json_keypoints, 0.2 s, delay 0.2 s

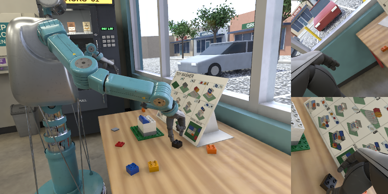R 436 -604 48, 0 0 -100, 95 30 0, 29, tips 15 17 125, 15 77 126, 6 43 74. L 396 104 243, 0 0 -100, -100 0 0, 96, tips 15 12 123, 21 -106 124, 4 -106 125. Base. Camera 24 -1159 385, 44 87 -24, 88 -47 -7
{"right": {"points": [436.4, -604.0, 167.9, 413.0, -611.7, 48.0, 459.5, -596.9, 47.9], "thumb": [14.9, 16.5, 124.6], "index": [15.1, 77.4, 125.7], "middle": [5.8, 43.1, 73.8]}, "left": {"points": [396.4, 103.6, 362.5, 338.4, 103.6, 242.5, 454.4, 103.6, 242.5], "thumb": [15.2, 12.0, 123.1], "index": [21.2, -105.7, 124.2], "middle": [4.1, -106.2, 125.3]}, "base": [0.0, 0.0, 0.000]}

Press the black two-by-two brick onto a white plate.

{"right": {"points": [436.3, -604.2, 160.8, 412.8, -611.3, 40.8, 459.6, -596.8, 40.8], "thumb": [15.0, 16.3, 124.6], "index": [14.6, 77.6, 125.7], "middle": [5.7, 43.1, 73.9]}, "left": {"points": [396.4, 103.5, 362.6, 338.4, 103.5, 242.6, 454.4, 103.5, 242.6]}, "base": [0.0, -0.2, 0.000]}
